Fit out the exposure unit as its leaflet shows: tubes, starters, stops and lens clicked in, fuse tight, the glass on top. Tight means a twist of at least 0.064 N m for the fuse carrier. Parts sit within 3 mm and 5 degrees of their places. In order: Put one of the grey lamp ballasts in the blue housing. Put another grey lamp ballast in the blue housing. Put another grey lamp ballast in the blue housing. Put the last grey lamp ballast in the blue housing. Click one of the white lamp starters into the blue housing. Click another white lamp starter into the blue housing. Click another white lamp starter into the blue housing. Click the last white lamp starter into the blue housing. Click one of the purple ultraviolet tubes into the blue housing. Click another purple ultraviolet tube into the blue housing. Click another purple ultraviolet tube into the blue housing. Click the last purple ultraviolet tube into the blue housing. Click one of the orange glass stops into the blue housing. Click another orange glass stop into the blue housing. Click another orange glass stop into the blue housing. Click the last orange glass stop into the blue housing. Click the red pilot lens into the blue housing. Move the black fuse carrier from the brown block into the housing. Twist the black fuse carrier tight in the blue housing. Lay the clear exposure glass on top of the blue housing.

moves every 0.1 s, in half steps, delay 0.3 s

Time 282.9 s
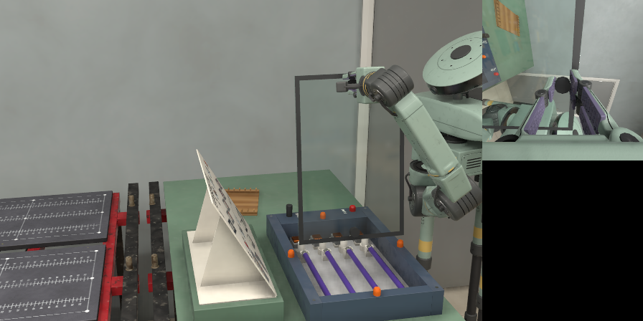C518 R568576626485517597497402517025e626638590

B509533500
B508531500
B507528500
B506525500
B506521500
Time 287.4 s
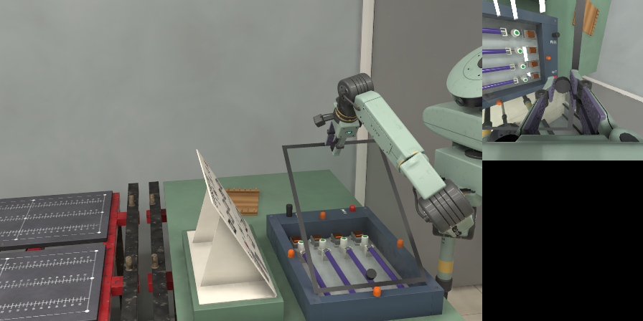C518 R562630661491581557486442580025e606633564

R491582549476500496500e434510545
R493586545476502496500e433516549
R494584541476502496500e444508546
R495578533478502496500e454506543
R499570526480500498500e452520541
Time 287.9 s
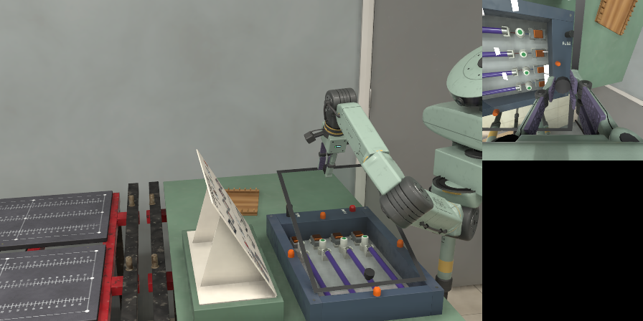C518 R559651674494592538484462591025e590635573

R500558518484500498500e459522534
R499544512488500499500
R501528508492500499500
R503514506496502498500
R500504502498500500500
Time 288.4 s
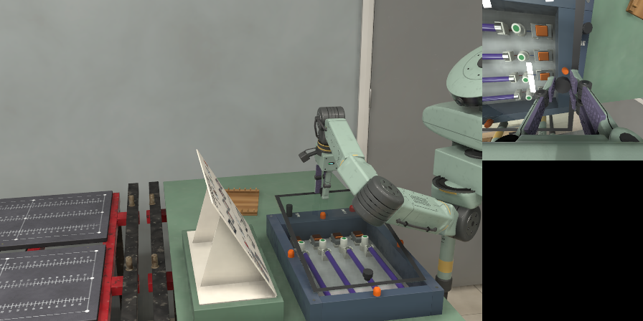C518 R558672682497598518483482597025e576639586

R500498500
hold
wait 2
R505500493500500500500
R509506485498502500500
R512512479496502500500
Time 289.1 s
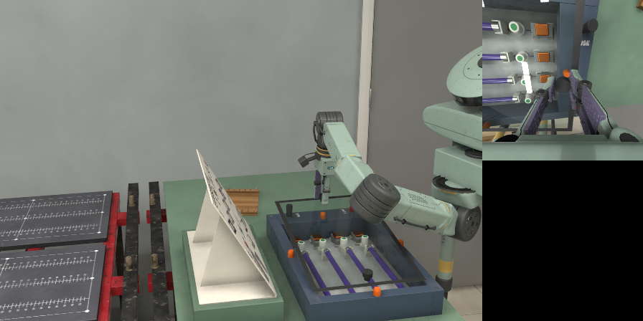C518 R558674682497599515483484597024e575638587

R512514479496502498500
R511518487494502499500
R509522489492502499500
R504526496492502499500
R500528502492500499500
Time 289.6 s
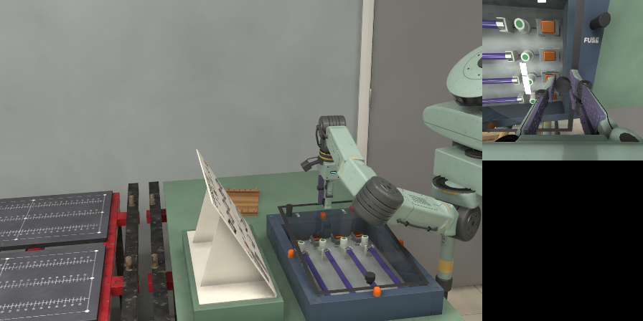C518 R560678679498599513484487598025e577639585

R500528504492500499500
R500524504492500499500
R500518502494500499500
R500514502496500498500
R500510502496500498500
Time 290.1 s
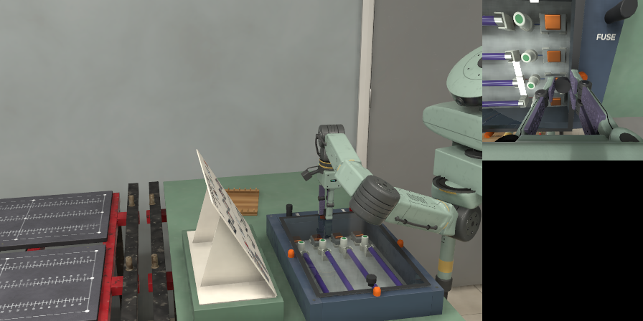C518 R561686678499600504485496599024e575639587

R500504500
R500504500
hold
hold
hold
hold
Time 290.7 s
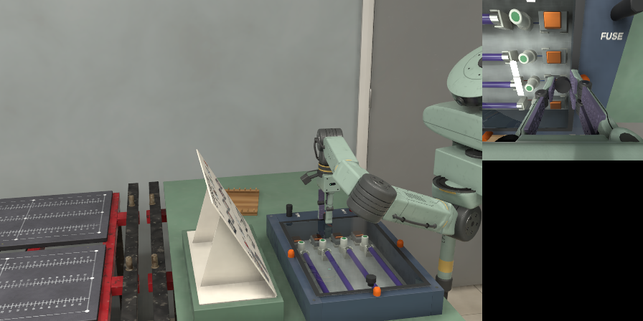C518 R561689679499600501485499599025e574639590

R500508500498500500515
R500508500498500500506
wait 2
R500494498
R502480500
R502460500e502490504
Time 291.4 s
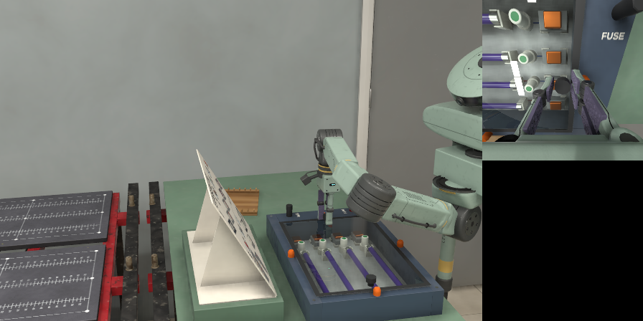C518 R561690679499600500485500599031e574639590

R502442500
R510428503
R527424505
R539428508
R547438507
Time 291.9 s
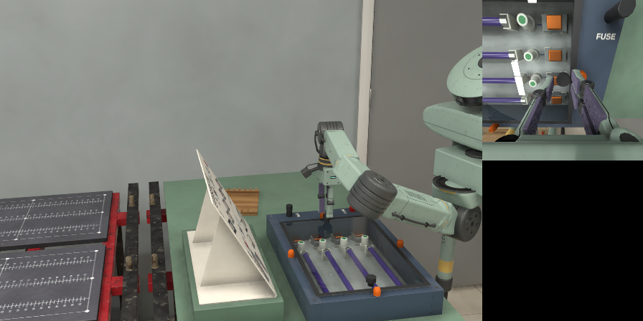C518 R561682679499600500485500599031e574636591

R543452508e507480511
R533470505e495498511
R520484502e491506507
hold
hold
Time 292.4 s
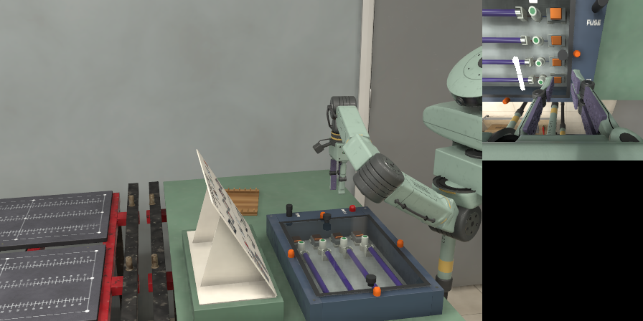C518 R571665680499600500485500599031e578627594

hold
hold
hold
hold
hold
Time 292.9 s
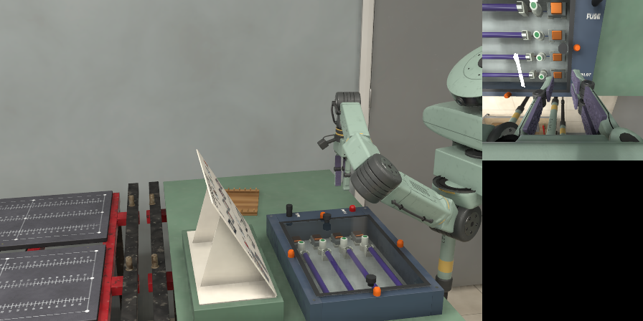C518 R573663681499600500485500599031e577628594

hold
hold
hold
hold
hold
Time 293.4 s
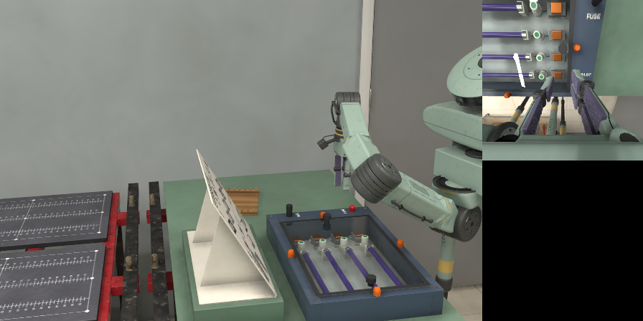C518 R573663681499600500485500599031e577628594

done
